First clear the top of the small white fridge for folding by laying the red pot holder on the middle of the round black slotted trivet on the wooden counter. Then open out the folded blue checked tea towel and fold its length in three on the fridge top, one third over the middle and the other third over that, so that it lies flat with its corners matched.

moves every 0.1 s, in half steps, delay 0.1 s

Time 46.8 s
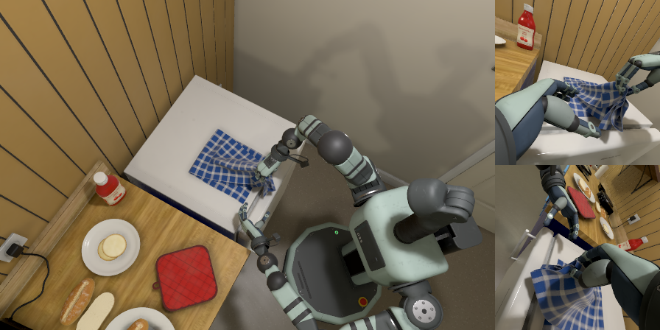C567 R537819376500600500419500441000t515541601i517553606m503550605r489546602e574721358 L528829346534533588593500464074t513503605i518419605m503415605r490416602e575803236

L507512512t500496500i500504500m500505500r500505500
L507512512502502499500i500504500m500505500r500505500
L507512512502502499500t500497500i500504500m500505500r500505500
L508510514501504502500t500497500i500504500m500505500r500505500
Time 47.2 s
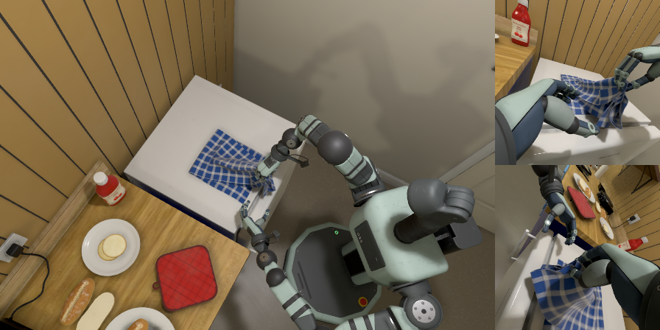C567 R537819376500600500419500441000t515541601i517553606m503550605r489546602e574721358 L529832349536533587593500462064t513499605i518424605m503421605r490422602e574805239

L508510514t500497500i500504500m500505500r500505500
L508512514502502499500t500494500i500504500m500505500r500505500
L507512512502502499500t500491500i500505500m500505500r500505500
L507512512500504500500t500490500i500505500m500505500r500505500
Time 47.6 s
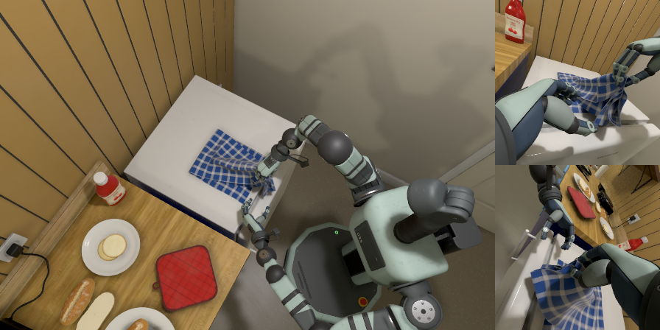C567 R537819376500600500419500441000t515541601i517553606m503550605r489546602e574721358 L530835352538532587592500460055t513495605i518429605m503427605r490428602e574807243

L508512514t500497500i500505500m500505500r500505500
L508512514502502499500t500497500i500505500m500505500r500505500
L507510512502502499500t500497500i500505500m500505500r500505500
L507510512t500493500i500505500m500505500r500505500
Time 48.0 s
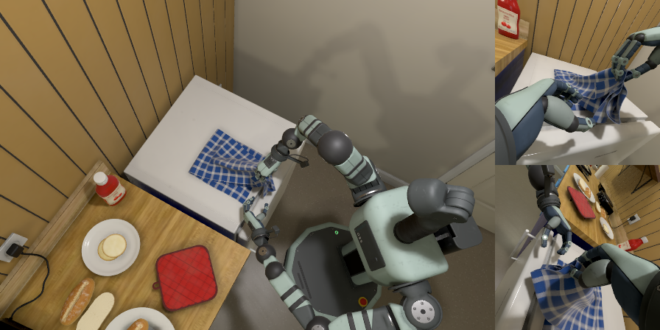C567 R537819376500600500419500441000t515541601i517553606m503550605r489546602e574721358 L531838355540532586591500458042t513488605i518435605m504433605r490434602e574809246

L507512512500502500500t500496500i500506500m500505500r500505500
L510512518500504500500t500495500i500505500m500505500r500505500
L512512523t500495500i500504500m500505500
L517512527t500494499m500501500
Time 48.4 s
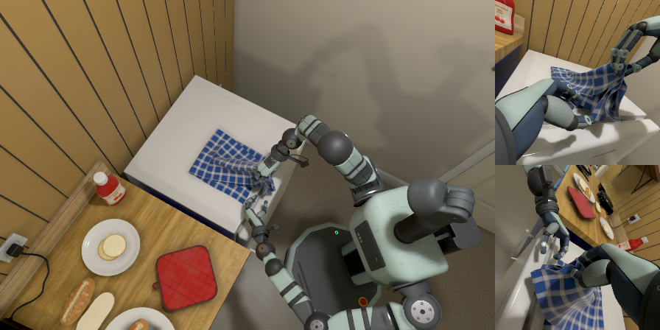C567 R537819376500600500419500441000t515541601i517553606m503550605r489546602e574721358 L532841358541531585590500456030t513483605i518441606m504439605r490440602e574810249

L520512532t500499500m500501500
L522512536t500499500m500501500
L523512538
L517508527t500497500i500503500m500503500r499503500
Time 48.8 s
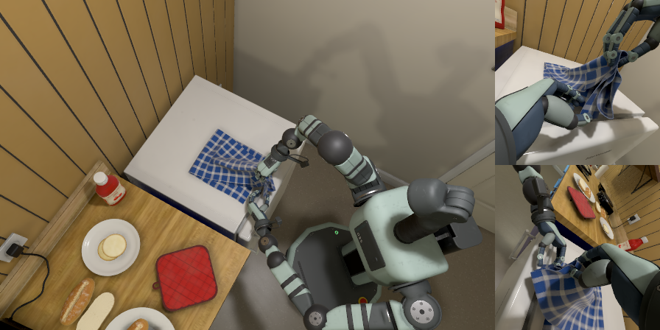C567 R537819376500600500419500441000t515541601i517553606m503550605r489546602e574721358 L536844366542531585590500456024t513479605i518443605m504441605r490442602e574812255

L510504510i500502500m500501500
L506500499t500491498i500505499m500502499r500507500
L507498496t500497500i500503500m500503500r500502500
Lt500496500i500505500m500505500r500504500
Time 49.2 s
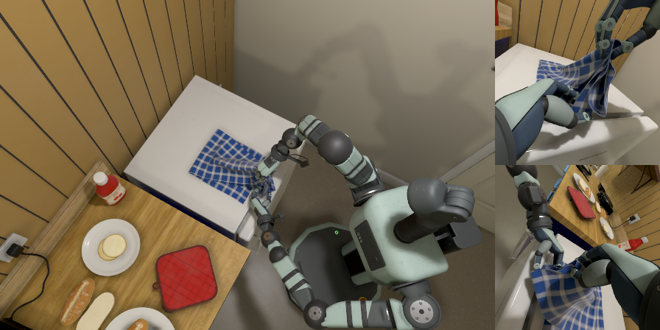C567 R537819376500600500419500441000t515541601i517553606m503550605r489546602e574721358 L538845369542531585590500456018t513476605i518446605m504444605r489445602e574813258

L505498497t500498500i500504500r500504500
L505498497t500496500i500505500m500505500r500505500
L507498496t500496500i500505500m500505500r500505500
Li500505500m500505500r500505500
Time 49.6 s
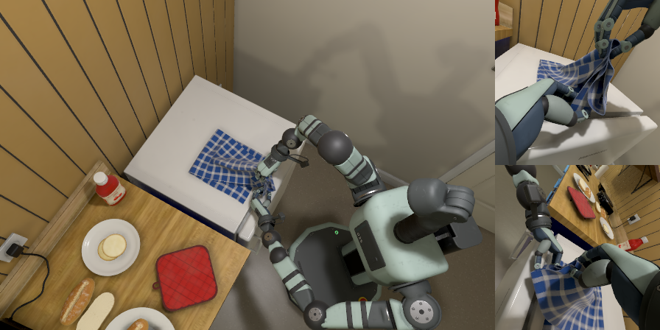C567 R537819376500600500419500441000t515541601i517553606m503550605r489546602e574721358 L538845369542531585590500456009t513471604i518451605m504449605r489450602e575813257

Lt500496500i500506500m500505500r500505500
Lt500496500i500506499m500505500r500506500
Lt500496500i500506499m500505500r500506500
Lt500494500i500506498m500505500r500506500
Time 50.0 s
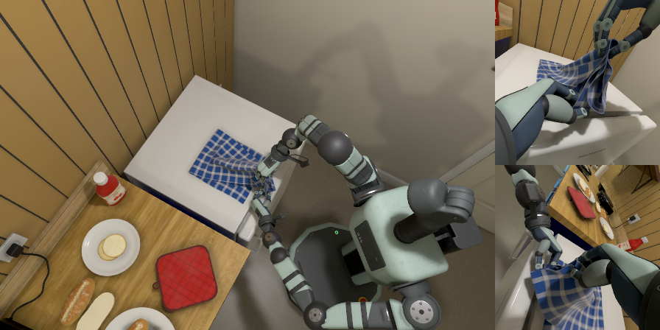C567 R537819376500600500419500441000t515541601i517553606m503550605r489546602e574721358 L539845369542531585590500456001t513468605i518456606m504454605r489456602e575813257

Lt500493499m500506499
Lt500494498i499503499m500502499
Lt501486495i499508497m500505497
Lt502478491i498512495m500506496
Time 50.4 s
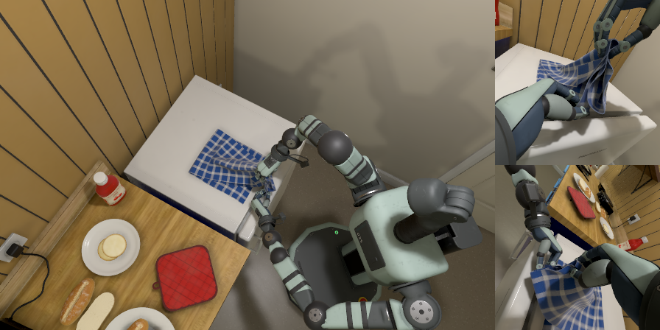C567 R537819376500600500419500441000t515541601i517553606m503550605r489546602e574721358 L539845369542531585590500456000t513468606i518457606m503458606r489462603e575813257

Lt503475490i498514494m501507497
Lm501507497
Li499514494
Lm500508496
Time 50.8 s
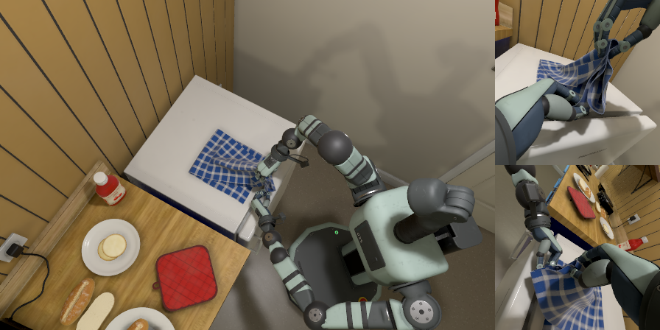C567 R537819376500600500419500441000t515541601i517553606m503550605r489546602e574721358 L539845369542531585590500456000t513467605i520458606m504457606r489462602e575813257

Lt502476490
Li498515494
hold
hold
